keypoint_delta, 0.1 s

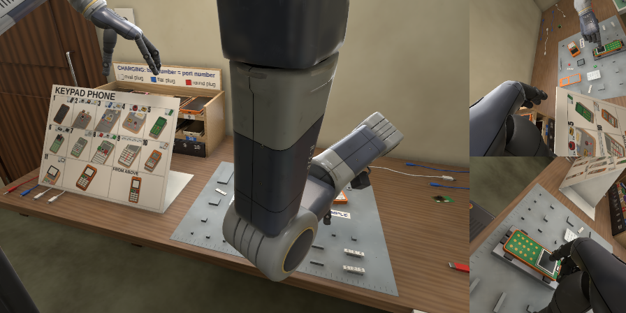R 160 422 469, 4 100 -1, -95 5 32, 62, tips 15 -5 124, 15 99 126, 6 44 74, -10 40 66, -21 39 59. L -253 142 674, 0 100 0, -99 0 -14, 96, tips 15 12 123, 21 -106 124, 4 -106 125, -13 -107 122, -28 -104 102. Base. Camera 1294, 0 49 87, 100 -1 0

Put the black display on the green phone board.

R501504500504501499495501502t501501500i500499499m500500499r500500499l500500500 L500500500500500500500500500 B500500500
